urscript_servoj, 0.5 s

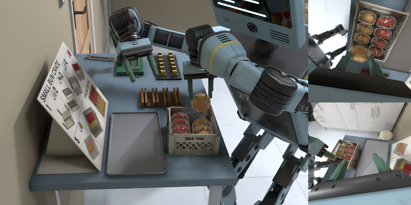R joints 132 65 -69 108 -53 74 -31, 486 -215 218, 15 73 -67, 98 -20 0, 75. L joints 143 -5 -78 95 -66 101 -26, 338 -93 143, -6 6 -100, 76 -64 -8, 54. Torso joints 301. Base. Camera 1172 625 756, -57 -65 -51, -76 65 1
servoj([2.2982, 1.1408, -1.2055, 1.8789, -0.9197, 1.2880, -0.5337]) # right
rq_move(82) # right
servoj([2.4886, -0.0807, -1.3632, 1.6583, -1.1524, 1.7558, -0.4615]) # left
rq_move(130) # left
set_torso([0.301])
set_base([0.000, 0.000, 0.0000])

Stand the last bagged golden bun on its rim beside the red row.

servoj([2.4202, -0.0776, -1.4266, 1.7189, -1.2207, 1.6930, -0.4380]) # left
rq_move(136) # left
set_base([0.000, 0.000, -0.0002])
